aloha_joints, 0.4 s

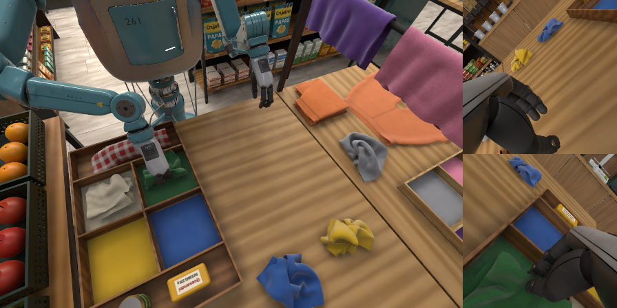R joints 80 30 -96 95 34 -66 81, 567 -111 813, 0 0 -100, 100 0 0, 0, tips 14 36 125, 21 48 125, 2 47 125. L joints 11 17 0 134 14 -95 12, 442 265 871, 5 0 -100, -100 0 -5, 36, tips 15 -21 124, 21 -72 125, 4 -72 125. Torso joints 275. Base. Camera 889 -71 1379, -47 26 -85, 42 91 4
[0.197, 0.305, 0.003, 2.338, 0.244, -1.665, 0.206, 0.37, 0.015, -0.021, 0.124, 0.021, -0.072, 0.125, 0.004, -0.072, 0.125, 1.398, 0.518, -1.675, 1.650, 0.600, -1.150, 1.408, 0.00, 0.014, 0.036, 0.125, 0.021, 0.048, 0.125, 0.002, 0.047, 0.125, 0.275, 0.000, 0.000, 0.000]

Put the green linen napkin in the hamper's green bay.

[0.197, 0.305, 0.004, 2.338, 0.245, -1.664, 0.206, 0.37, 0.016, -0.021, 0.124, 0.021, -0.072, 0.125, 0.004, -0.072, 0.125, 1.383, 0.492, -1.676, 1.574, 0.601, -1.101, 1.378, 0.00, 0.018, 0.065, 0.112, 0.019, 0.030, 0.116, 0.005, 0.038, 0.120, 0.275, 0.000, 0.000, 0.000]
